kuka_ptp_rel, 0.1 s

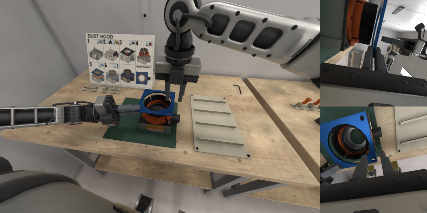R joints 100 3 -81 86 -81 100 77, 391 62 174, 1 0 -100, 14 -99 0, 30. L joints 113 93 -148 126 19 37 -49, 343 182 124, 41 -91 0, 0 0 100, 6. Torso joints 428. Base. Head 17 45. Camera 118 24 401, 67 21 -71, 30 -95 0

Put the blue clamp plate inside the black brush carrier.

R: PTP_REL {A1 0.02, A2 -0.01, A3 0.01, A4 0.06, A5 0.01, A6 0.01, A7 0.07}
L: PTP_REL {A1 -1.97, A2 -1.53, A3 0.03, A4 -0.83, A5 2.62, A6 0.99, A7 -3.42}
L: GRIP(0.0)
